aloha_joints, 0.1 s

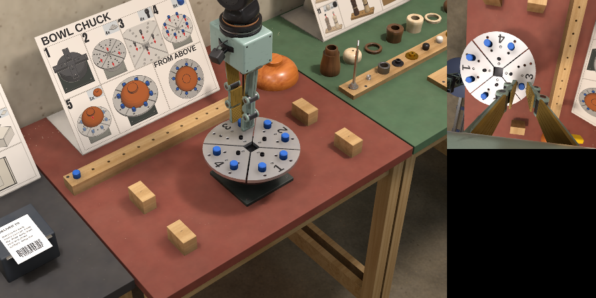R joints -28 38 113 0 29 108, 654 327 123, 0 0 -100, 99 17 0, 29. Torso joints 155. Camera -531 977 1192, 67 -34 -65, -47 -88 -3
[-0.483, 0.660, 1.968, -0.002, 0.514, 1.888, 0.16, 0.155]

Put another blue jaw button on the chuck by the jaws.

[-0.483, 0.657, 1.967, -0.002, 0.517, 1.888, 0.18, 0.155]
